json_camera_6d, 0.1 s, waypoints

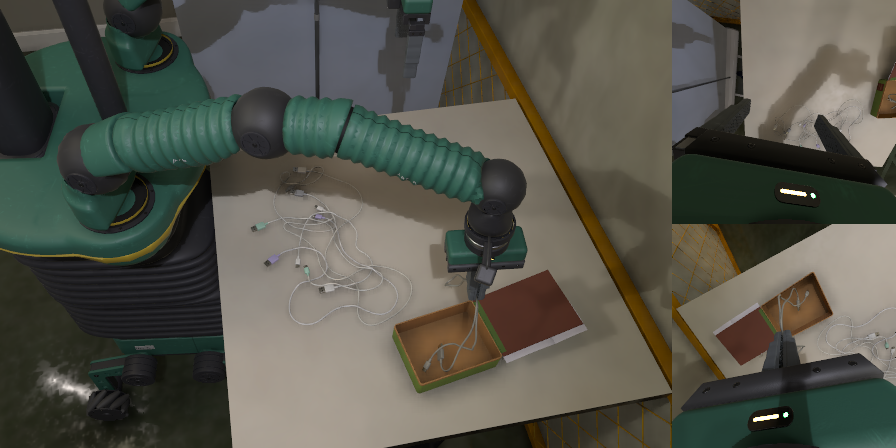R 230 109 961, 8 60 79, -100 7 6, 2. L 132 -330 1115, -2 59 81, 6 81 -58, 110. Base. Camera 1809, 2 -59 -81
{"right": {"position": [0.230, 0.109, 0.961], "rotation": [0.019, 0.797, -0.604, -0.996, 0.066, 0.056], "gripper": 0.002}, "left": {"position": [0.132, -0.330, 1.115], "rotation": [0.998, -0.034, 0.048, 0.056, 0.810, -0.584], "gripper": 0.110}, "base": [0.000, 0.000, 0.000]}

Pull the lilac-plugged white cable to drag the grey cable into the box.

{"right": {"position": [0.225, 0.101, 0.944], "rotation": [-0.512, 0.709, -0.486, -0.855, -0.365, 0.368], "gripper": 0.000}, "left": {"position": [0.132, -0.331, 1.116], "rotation": [0.998, -0.035, 0.047, 0.056, 0.809, -0.585], "gripper": 0.110}, "base": [0.000, 0.000, 0.000]}
